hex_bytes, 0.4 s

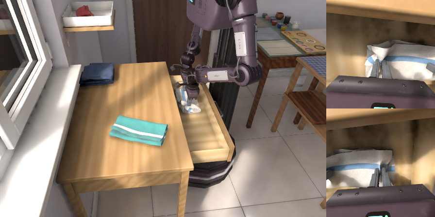R 141 900 1299, -4 100 -7, -12 7 99, 8. L 158 897 1141, -7 100 5, -12 -6 99, 7. Base. Camera 1577, 0 64 77, 100 0 0

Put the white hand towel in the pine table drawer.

807803837800800800EF18048018348187F0801EF5800800800
